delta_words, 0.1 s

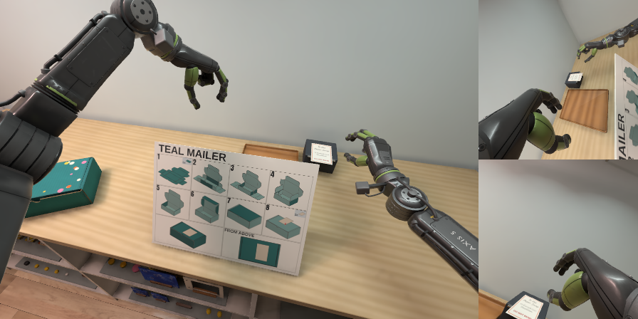R 342 403 514, -21 51 84, 15 -83 54, 36, tips 15 22 124, 23 73 125, 6 72 125, -10 40 66, -22 39 60. L -78 243 506, 7 100 4, -86 8 -50, 51, tips 15 -14 124, 23 -79 125, 6 -79 125, -10 -40 66, -22 -39 60. Base. Head 0 41. Camera 1447, 0 66 75, 100 0 0

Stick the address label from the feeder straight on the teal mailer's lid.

R left 15 down 37 away 8 tipaway 0 close 1t500500500i501500500m500499500r500500500l500500500 L right 0 tipaway 0t500500499i500500500m500500500r500500500l500500499 B500500500 E501500
